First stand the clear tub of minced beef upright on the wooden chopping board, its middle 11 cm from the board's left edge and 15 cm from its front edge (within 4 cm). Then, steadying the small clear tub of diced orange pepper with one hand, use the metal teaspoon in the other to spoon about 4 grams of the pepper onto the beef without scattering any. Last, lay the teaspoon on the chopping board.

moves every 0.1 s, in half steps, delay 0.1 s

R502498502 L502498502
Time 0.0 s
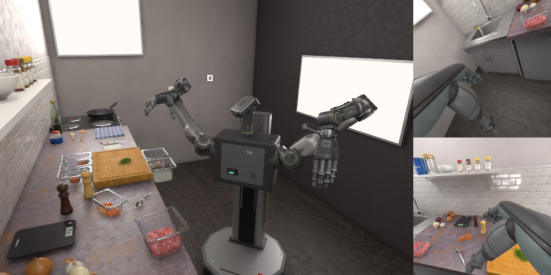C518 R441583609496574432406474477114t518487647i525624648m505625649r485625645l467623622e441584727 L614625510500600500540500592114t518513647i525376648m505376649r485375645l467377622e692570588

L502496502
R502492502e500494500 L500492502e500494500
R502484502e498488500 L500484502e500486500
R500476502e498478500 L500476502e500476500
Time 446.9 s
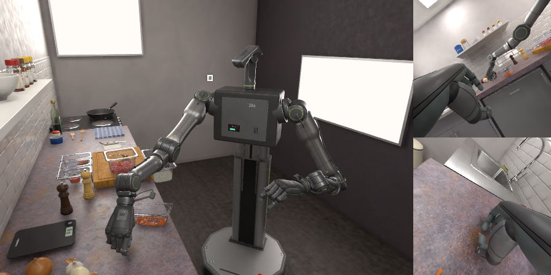C518 R427676461493600499502500400003t520541628i521572629m508552588r488548578l474547571e453617568 L564657511432571481566571526030t518477648i518411649m508448588r488452578l475453570e670670583

hold
hold
R501500504
R501504504t500501500i500499500
Rt500503499
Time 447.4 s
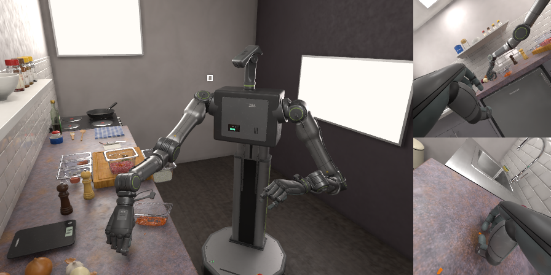C518 R427676461493600500503500400003t520540628i521572629m508552588r488548578l474547571e453617568 L564657511432571481566570526030t518477648i518411649m508448588r488452578l475453570e670670583

R501502506t501506498i501497498m500500497r500500497l501500498
Rt501500500i500499500m499500500r500499500l501500500
R501498506t500501499i500498499m499500500r501500500
Rt500498501i500500501m500500502r500500502
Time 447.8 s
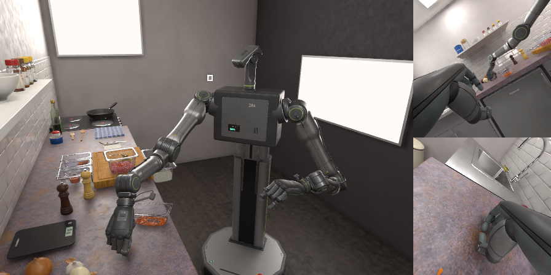C518 R427677461493600500503500400000t521544627i522570629m507551587r488548577l475547570e453617568 L564657511432571481566570526030t518477648i518411649m508448588r488452578l475453570e670670583

Rt500500501r500500501
Rt501505498i501495498m500500498r500500498l500500498
Rt500502501i500498501m500500501r500500501l500500501
Rt500501500i500499500m500500501r500500501l500500501
Rt500504498i500496498m500501498r500500498l500500499
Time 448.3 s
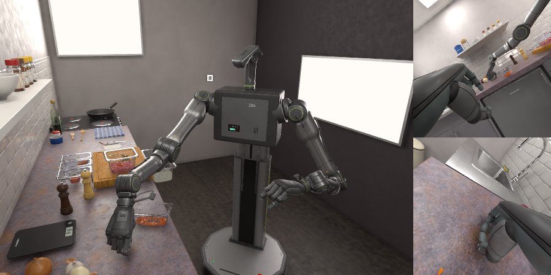C518 R427677461493600500503500400000t521546627i522567629m508551587r488548578l475546570e453617568 L564657511432571481566570526030t518477648i518411649m508448588r488452578l475453570e670670583

Rt500499500i500499500m500501500r499500500l501500500
Rt500502499i500497499m500500499r500500499l501500499
Rt499498502i499502502m500500502r500500502l500500501
Ri500501501l500500501
Rr500500501
hold
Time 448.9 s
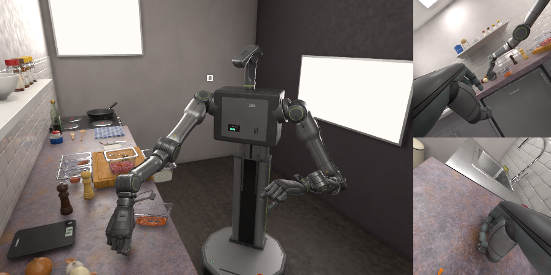C518 R427677461493600500503500400000t521545628i522566630m508552588r488548579l475546571e453617568 L564657511432571481566571526030t518477648i518411649m508448588r488452578l475453570e670670583

Rt500499500
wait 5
R503496505
hold
hold
R501498506
hold
hold
hold
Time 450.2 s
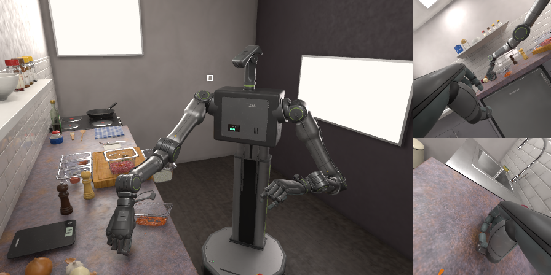C518 R427677461493600500503500400000t520545628i522566630m508552588r488548579l475546571e453617568 L564657511432571481566571526030t518477648i518411649m508448588r488452578l475453570e670670583

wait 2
Rt500502500i500498500
Rt500505500i500495500
hold
Rt500504500i501495499
Rt500504500i501495499
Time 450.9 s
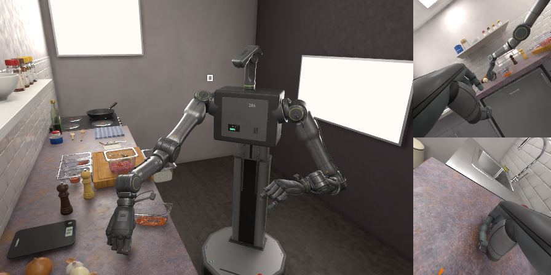C518 R427677461493600500503500400000t520550629i523562630m508552588r488548579l475546571e453617568 L564657511432571481566571526030t518477648i518411649m508448588r488452578l475453570e670670583

Rt500504500i501495499
Rt500505500
Rt501502498i500498498r500500499l500500499
Rm500500499
Ri500497498r500500498
Rt501503499l501500499
Rm500500499
hold
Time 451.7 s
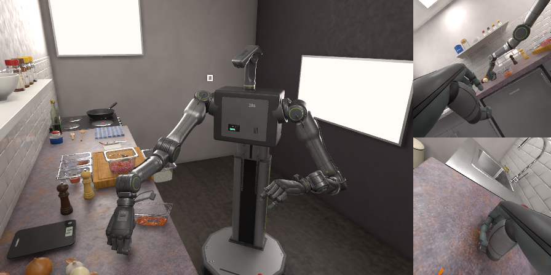C518 R427677461493600500503500400000t520549629i522562631m508552586r488548577l475546569e453617568 L564657511432571481566571526030t518477648i518411649m508448588r488452578l475453570e670670583

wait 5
R501492504
R501488504
R501482504
R501480506
R501482506
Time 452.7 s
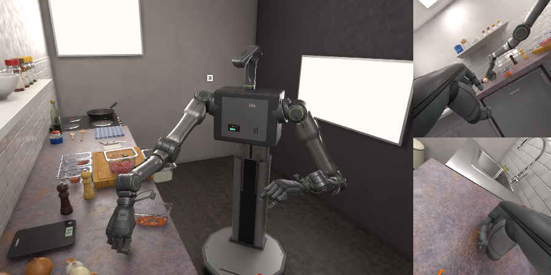C518 R427675461493600500503500400000t520549629i522562631m508552586r488548577l475546569e453617568 L564657511432571481566571526030t518477648i518411649m508448588r488452578l475453570e670670583

hold
hold
hold
hold
